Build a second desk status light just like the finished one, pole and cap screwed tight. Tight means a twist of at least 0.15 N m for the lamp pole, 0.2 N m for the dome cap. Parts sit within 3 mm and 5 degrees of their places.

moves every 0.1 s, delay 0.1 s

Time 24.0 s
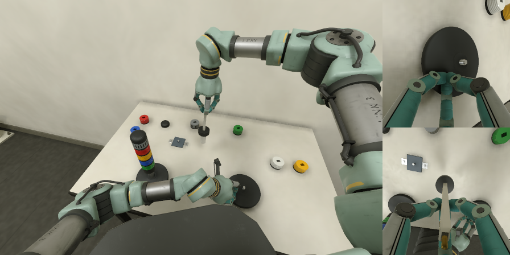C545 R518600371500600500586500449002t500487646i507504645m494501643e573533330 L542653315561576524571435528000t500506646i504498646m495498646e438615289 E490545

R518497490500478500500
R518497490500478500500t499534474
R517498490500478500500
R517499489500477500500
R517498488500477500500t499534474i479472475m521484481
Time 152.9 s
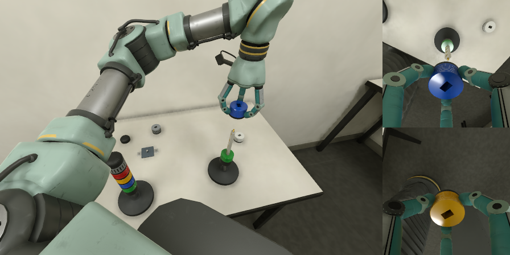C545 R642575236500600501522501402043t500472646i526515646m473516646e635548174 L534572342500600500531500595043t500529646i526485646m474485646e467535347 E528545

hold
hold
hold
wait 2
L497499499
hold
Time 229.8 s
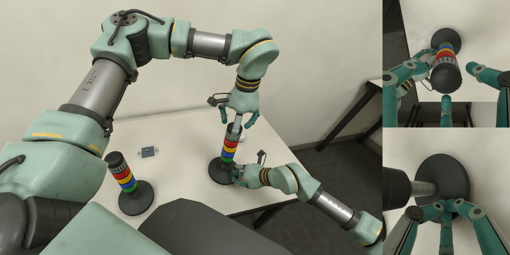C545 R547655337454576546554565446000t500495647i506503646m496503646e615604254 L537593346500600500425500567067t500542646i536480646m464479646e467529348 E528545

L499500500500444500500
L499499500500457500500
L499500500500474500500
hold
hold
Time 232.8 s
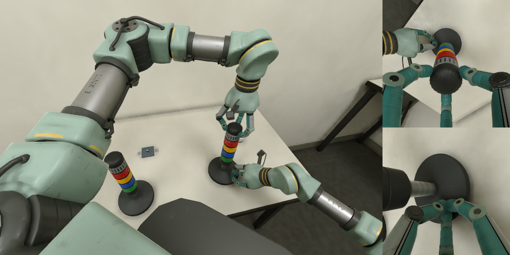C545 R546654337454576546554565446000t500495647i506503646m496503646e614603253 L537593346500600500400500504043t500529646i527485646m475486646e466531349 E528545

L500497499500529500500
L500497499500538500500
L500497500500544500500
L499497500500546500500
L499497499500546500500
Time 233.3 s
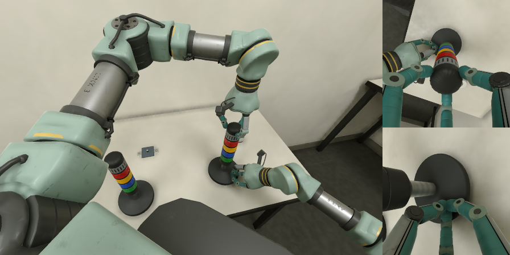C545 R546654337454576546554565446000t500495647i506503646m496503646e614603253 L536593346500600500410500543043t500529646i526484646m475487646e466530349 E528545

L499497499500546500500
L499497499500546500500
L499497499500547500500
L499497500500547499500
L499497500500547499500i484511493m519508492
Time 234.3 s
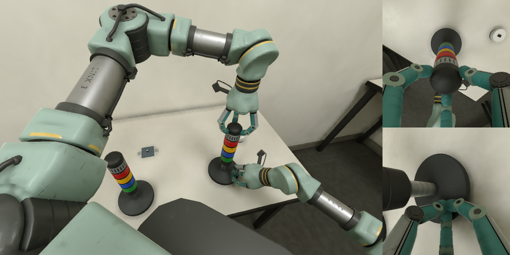C545 R546654337454576546554565446000t500495647i506503646m496503646e614603253 L536593346500600500525500597043t500529646i527485646m475486646e467525347 E528545

L499497500500546500500
L499497500500547500500
L499497500500545500500
L499497500500539500500
L499497500500530499500
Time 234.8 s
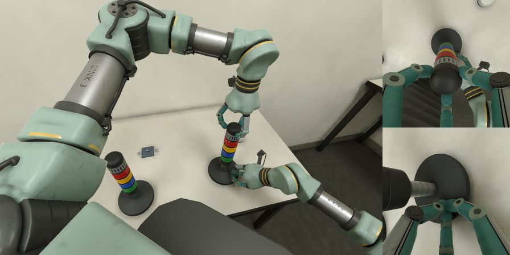C545 R546654337454576546554565446000t500495647i506503646m496503646e614603253 L536593346499600500581501559043t500529646i527485646m475486646e467523347 E528545

L499497500500518499500
hold
L499497500500502500500
hold
hold
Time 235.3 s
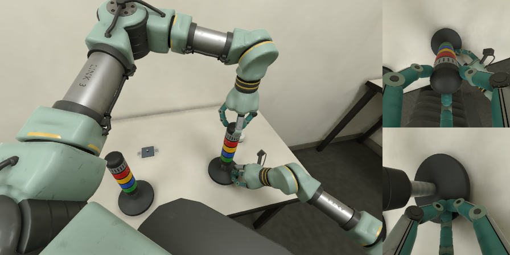C545 R546654337454576546554565446000t500495647i506503646m496503646e614603253 L536593346500600500594500535043t500529646i527485646m475486646e467523347 E528545

L499497500500505500500
L499497500500512500500
L499497500500521500500
L499497500500528500500
L499497500500531500500
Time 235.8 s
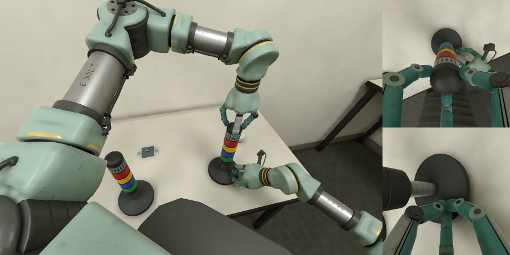C545 R546654337454576546554565446000t500495647i506503646m496503646e614603253 L536593346499600500598500520043t500529646i527485646m475486646e467522346 E528545

L499497500500533500500
L499496500500533500500
L500496500499532500500
L500497500499528500500
L500497500499521500500
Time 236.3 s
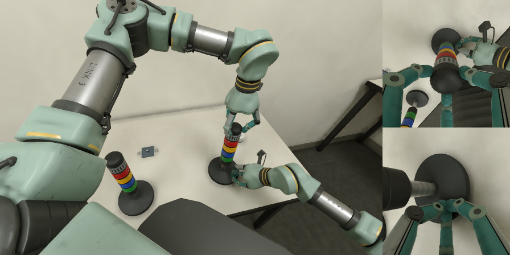C545 R546654337454576546554565446000t500495647i506503646m496503646e614603253 L536593346499600500595501469043t500529646i527485646m475486646e467521346 E528545

L499497500500513500500
hold
hold
hold
L500497500500504499500
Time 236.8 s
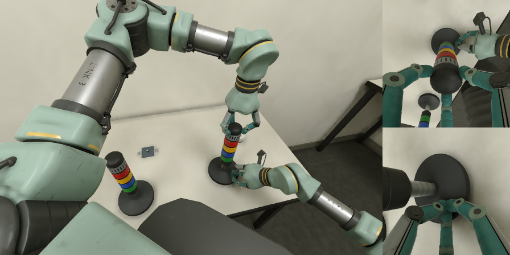C545 R546654337454576546554565446000t500495647i506503646m496503646e614603253 L537593346499600500591501458043t500529646i527485646m475486646e467521346 E528545

L499497500500508500500
L499497500500515500500
L500497500500518500500
L500497501500518500500
L499497501500515500500
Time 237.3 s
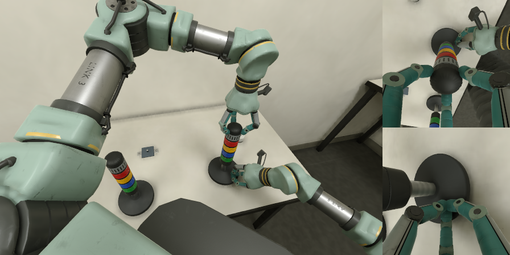C545 R546654337454576546554565446000t500495647i505503646m496503646e614603253 L537593346500600501583501444043t500529646i527485646m475486646e467521346 E528545

L499497501500510500500
hold
hold
hold
L499497500500503500500
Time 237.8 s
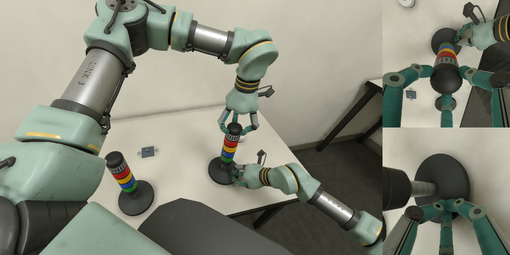C545 R547655337454576546554565446000t500495647i506503646m496503646e615604254 L537594346500600501576501435043t500529646i526485646m475486646e468522346 E528545

L499497500500508500500
L500497500500514500500
L500496500500519500500
L500496500500518500500
L500497501500515500500
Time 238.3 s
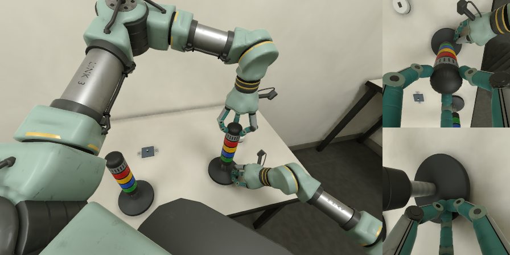C545 R546654337454576546554565446000t500495647i506503646m496503646e614603253 L537593346500600501564501423043t500529646i527485646m475486646e467520346 E528545

L500497501500509500500
hold
hold
hold
L500497500500504500500t499486495i484511493
L500497500500507500500
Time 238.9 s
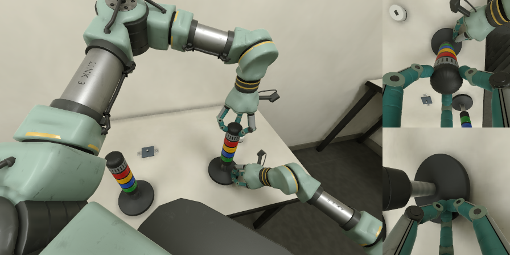C545 R547655337454576546554565446000t500495647i506503646m496503646e615604254 L537594346500600501555501417043t500529646i526485646m475486646e468521346 E528545

L500497500500512500500
L500497500500516500500
L500497500500519500500
L500497500500519500500
L500497500500516500500
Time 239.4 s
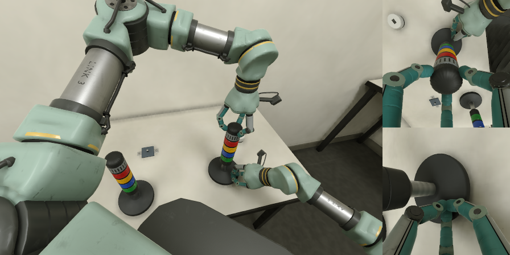C545 R546654337454576546554565446000t500495647i506503646m496503646e614603253 L537593346500600501540501408043t500529646i526485646m475486646e467520346 E528545

L500497500500513500500
hold
L501497500500504500500
Lt499486495i485511494m520508492
hold
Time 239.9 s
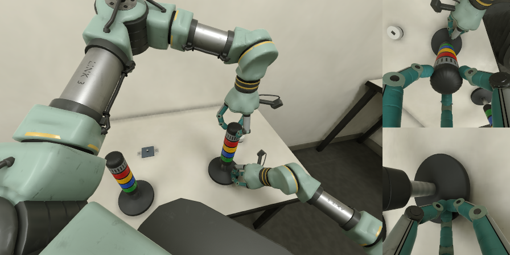C545 R546654337454576546554565446000t500495647i506503646m496503646e614603253 L537593346500600501523501403043t500529646i526485646m475486646e467520346 E528545

hold
L500497500500505500500
L500497500500510500500
L500497500500518500500
L500497500500523500500
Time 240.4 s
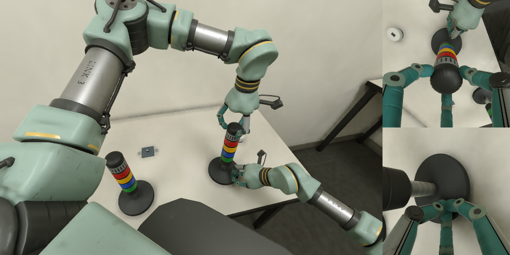C545 R546654337454576546554565446000t500495647i506503646m496503646e614603253 L537593346500600501518501402043t500529646i527486646m475486646e468520346 E528545

L500497500500527500500
L500497499500528500500
L501497499500529500500
L501497499500529501500
L501497500500529501500
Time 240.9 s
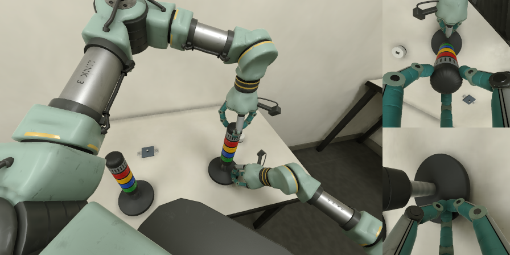C545 R546654337454576546554565446000t500495647i506503646m496503646e614603253 L537593346500600501481501402043t500529646i527486646m475486646e467519345 E528545

L501497500500529500500
L500497500500529500500t499486495i484509493m520509491
L500497500500529500500
L500497500500529500500
L500497500500528500500
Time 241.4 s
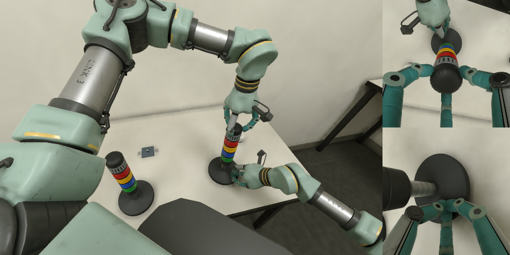C545 R546654337454576546554565446000t500495647i506503646m496503646e614603253 L537593346500600500442500418043t500529646i527486646m475486646e468519345 E528545

L500497499500524500500
L500497499500519501500
hold
L500497499500505500500
hold
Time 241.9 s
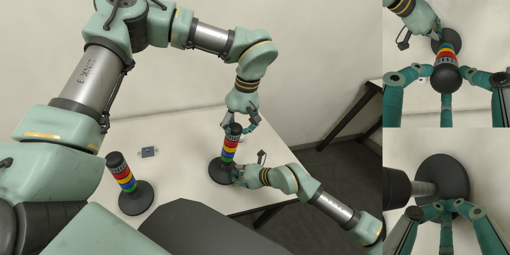C545 R546654337454576546554565446000t500495647i506503646m496503646e614603253 L537593346500600500419500441043t500529646i527486646m476486646e468518345 E528545

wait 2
Lt499493497i492504497m510505496
Lt500500501i500500501m501500500
Lt500501500i501499500m499499500
Lt500502500i502499500m498499500
Lt500503499i503498499m498498499
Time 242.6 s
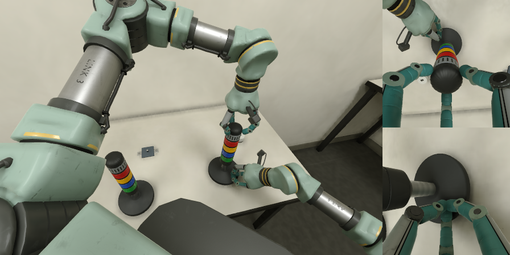C545 R546654337454576546554565446000t500495647i506503646m496503646e614603253 L537592346501600500418500442047t500531647i529485647m474485647e468518345 E528545

Lt500507500i506496500m492495500
Lt500510500i507495500m490494500
Lt500507500m493496500
Lt500503500
hold
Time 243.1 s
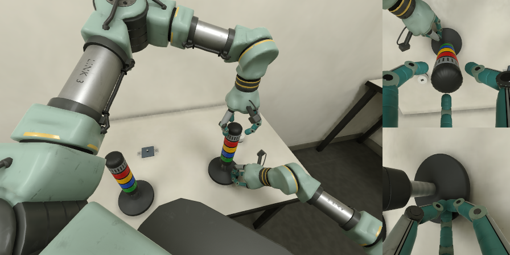C545 R547655337454576546554565446000t500495647i506503646m496503646e615604254 L538593346500600500419500442066t500542646i535480646m464480647e468519345 E528545

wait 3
Li500499500
L500499500500494500500
L499499500500484500500
L499499500500469500500
L499499499500454500500
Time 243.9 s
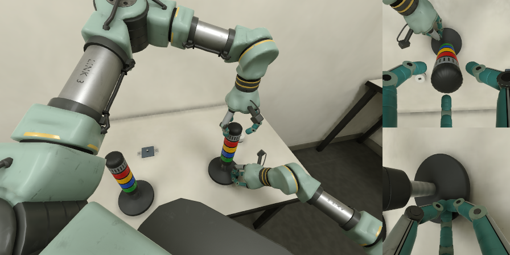C545 R547655337454576546554565446000t500495647i506503646m496503646e615604254 L538593346500600500425500434068t500542646i536479646m464479646e468519345 E528545

L499499499500442500500
L499499500500437500500
L499499500500435500500
L499499500500435500500e502501500
L500499499500435500500
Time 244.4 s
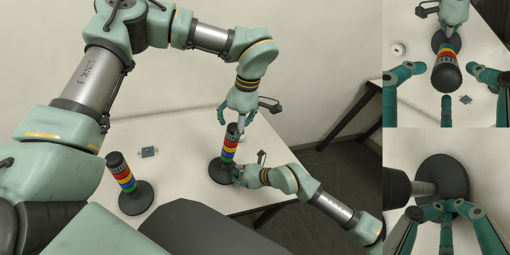C545 R547655337454576546554565446000t500495647i506503646m496503646e615604254 L537593346500600500501500400068t500542646i536479646m464479646e468520345 E528545

L500499500500435500500
L499499500500435500500
L499499500500435500500
L499499500500435500500
L499499499501436500500
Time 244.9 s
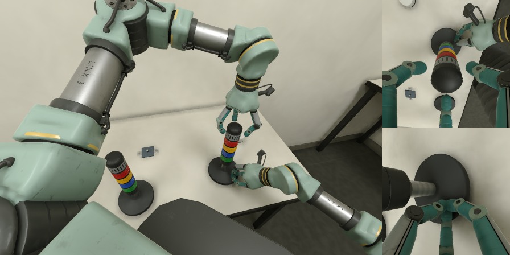C545 R547655337454576546554565446000t500495647i506503646m496503646e615604254 L537593347500600500582500443068t500542646i536479646m464479646e468521346 E528545

L499499500501436500500
L499499499501436500500
L499500499500435500500
L499500499500435500500
L500500500500435500500
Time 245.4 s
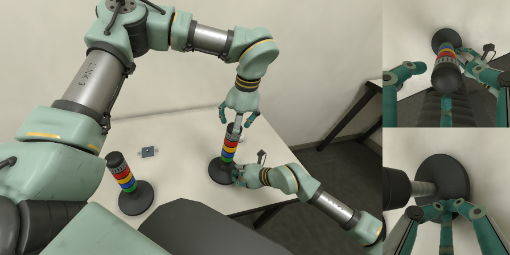C545 R547655337454576546554565446000t500495647i506503646m496503646e615604254 L537593346499600500594500535068t500542646i536479646m464479646e468522346 E528545

L500499500500435499500
L500499500500441499500
L500499500500451500500
L500500500500466500500
hold
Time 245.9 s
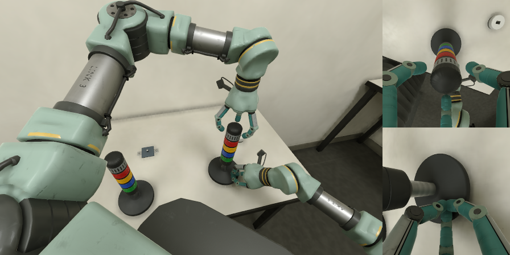C545 R546654337454576546554565446000t500495647i506503646m496503646e614603253 L536592346500600500535500594068t500542646i536479646m464479646e467524347 E528545

L499500499500493500500
L499499499
hold
hold
Lt500495500i496502500m504502500
hold
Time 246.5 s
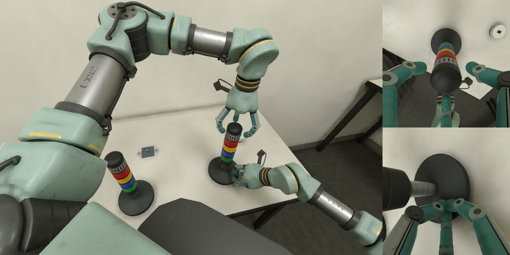C545 R546654337454576546554565446000t500495647i506503646m496503646e614603253 L536592346500600500525500597068t500542646i536479646m464479646e467524347 E528545

Lt500495500i496502500m504502500
Lt500495500i496502500m504502500
Lt500495500i496502500m504502500
Lt500495500i496502500m504502500
Lt500495500i496502500m504502500
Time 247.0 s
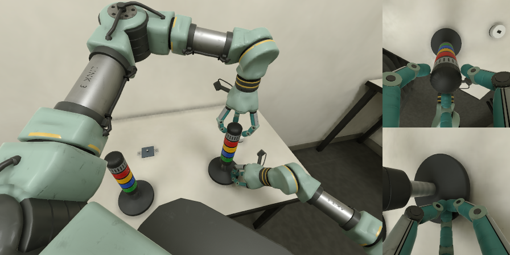C545 R546654337454576546554565446000t500495647i506503646m496503646e614603253 L536592346500600500525500597053t500533646i530482646m470483646e467524347 E528545

Lt500495500i496502500m504502500
Lt500501500i497502500m504502500
Lt500501500i501500500m504503500
Lt500493498i493505498m507504498
Lt500485495i484509494m515509493
Lt500480493i477513490m522512489
Lt500482493
Li479513490
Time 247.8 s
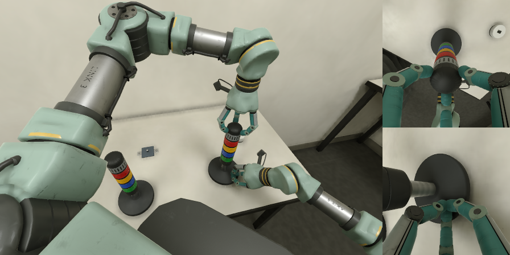C545 R546654337454576546554565446000t500495647i506503646m496503646e614603253 L536592346500600500525500597043t500529646i526484646m475485646e467524347 E528545

Lm521512490
L499499500500503500500
L499498500500507500500
L500498500500513500500
L500498500500519500500
L499498500500524499500
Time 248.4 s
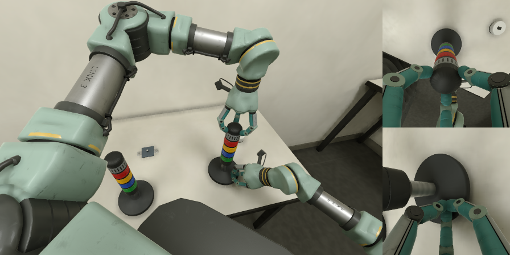C545 R546654337454576546554565446000t500495647i506503646m496503646e614603253 L536592346499600500534500594043t500528646i526484646m475486646e467524347 E528545

L499498500500526499500
L499498500500526500500
L499498500500526500500
L499498500500526500500
L499498500500527500500
